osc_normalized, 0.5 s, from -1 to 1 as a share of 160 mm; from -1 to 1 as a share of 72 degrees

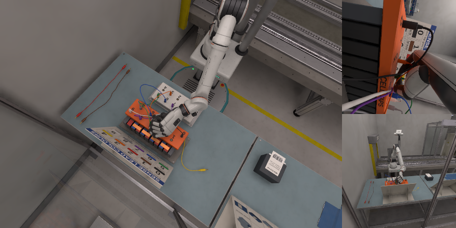R 725 -53 143, 32 -84 -45, 95 32 7, 0, tips 22 53 155, 26 78 158, 9 64 89, -14 61 79, -31 60 72. Base. Camera 943 160 1113, -32 -14 -94, -53 85 5

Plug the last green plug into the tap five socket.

[-0.006, 0.000, 0.000, 0.000, 0.000, 0.000, 1.00, -0.002, -0.014, 0.009, -0.001, 0.014, 0.012, 0.000, 0.000, 0.006, 0.001, -0.008, 0.007, 0.002, -0.006, 0.006, 0.000, 0.000, 0.000]
